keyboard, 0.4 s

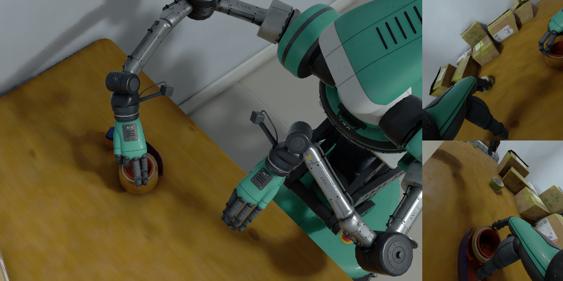R -77 1390 795, 0 100 1, 21 0 -98, 96, tips 16 -12 123, 24 104 125, 6 106 125, -10 40 66, -22 39 60. L 177 1289 640, 0 100 0, 75 0 67, 96, tips 15 12 123, 21 -106 124, 4 -106 125, -13 -107 122, -28 -104 102. Camera 1459, 6 85 53, 100 -8 0

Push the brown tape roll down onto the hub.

R> f11 w1
